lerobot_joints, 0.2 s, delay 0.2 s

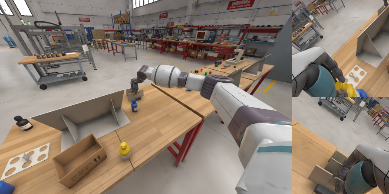R joints 103 55 -79 81 64 -56 32, 898 -403 937, 0 0 -100, 100 -1 0, 0, tips 21 49 152, 30 67 154, 6 68 154. L joints 61 74 -6 125 82 -87 19, 580 382 1157, 0 0 -100, -94 34 0, 20, tips 22 -37 153, 30 -75 155, 5 -78 154. Torso joints 440. Base. Head -34 34. Camera 208 -50 1413, 68 -46 -57, -56 -83 0
{"right_j1.pos": 103.2, "right_j2.pos": 54.9, "right_j3.pos": -79.0, "right_j4.pos": 81.2, "right_j5.pos": 63.8, "right_j6.pos": -55.6, "right_j7.pos": 32.0, "right_grip.pos": 0, "right_thumb_x.pos": 21.5, "right_thumb_y.pos": 49.1, "right_thumb_z.pos": 152.5, "right_index_x.pos": 29.9, "right_index_y.pos": 67.1, "right_index_z.pos": 154.2, "right_middle_x.pos": 5.8, "right_middle_y.pos": 67.8, "right_middle_z.pos": 154.0, "left_j1.pos": 60.8, "left_j2.pos": 73.5, "left_j3.pos": -5.8, "left_j4.pos": 125.3, "left_j5.pos": 82.0, "left_j6.pos": -86.8, "left_j7.pos": 19.4, "left_grip.pos": 17, "left_thumb_x.pos": 21.6, "left_thumb_y.pos": -36.5, "left_thumb_z.pos": 153.3, "left_index_x.pos": 30.0, "left_index_y.pos": -75.1, "left_index_z.pos": 154.7, "left_middle_x.pos": 5.3, "left_middle_y.pos": -78.1, "left_middle_z.pos": 154.3, "t1.pos": 440.3, "forward.pos": 0.0, "left.pos": 0.0, "turn_left.pos": 0.0, "pan.pos": -34.3, "tilt.pos": 34.5}

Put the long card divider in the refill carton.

{"right_j1.pos": 106.0, "right_j2.pos": 55.5, "right_j3.pos": -79.1, "right_j4.pos": 82.0, "right_j5.pos": 65.5, "right_j6.pos": -58.1, "right_j7.pos": 31.4, "right_grip.pos": 0, "right_thumb_x.pos": 23.4, "right_thumb_y.pos": 63.6, "right_thumb_z.pos": 147.1, "right_index_x.pos": 29.1, "right_index_y.pos": 57.9, "right_index_z.pos": 150.8, "right_middle_x.pos": 6.2, "right_middle_y.pos": 63.7, "right_middle_z.pos": 151.6, "left_j1.pos": 60.9, "left_j2.pos": 73.5, "left_j3.pos": -5.8, "left_j4.pos": 125.3, "left_j5.pos": 82.0, "left_j6.pos": -86.9, "left_j7.pos": 19.4, "left_grip.pos": 4, "left_thumb_x.pos": 21.9, "left_thumb_y.pos": -52.5, "left_thumb_z.pos": 148.4, "left_index_x.pos": 29.7, "left_index_y.pos": -68.9, "left_index_z.pos": 153.0, "left_middle_x.pos": 6.6, "left_middle_y.pos": -68.9, "left_middle_z.pos": 150.7, "t1.pos": 440.4, "forward.pos": -0.1, "left.pos": 0.2, "turn_left.pos": 0.0, "pan.pos": -34.3, "tilt.pos": 34.5}
